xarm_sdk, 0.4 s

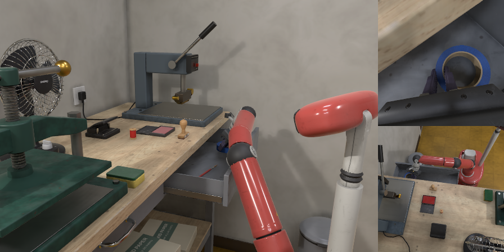R 409 -571 47, 53 -23 -82, -40 -92 0, 18. Camera 40 880 578, 34 -90 -27, -94 -35 1
arm.set_servo_cartesian([409.3, -571.4, 47.4, -179.7, -35.0, -23.9])
arm.set_gripper_position(138)

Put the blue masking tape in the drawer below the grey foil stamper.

arm.set_servo_cartesian([415.7, -571.2, 21.6, -179.9, -35.0, -23.8])
arm.set_gripper_position(354)
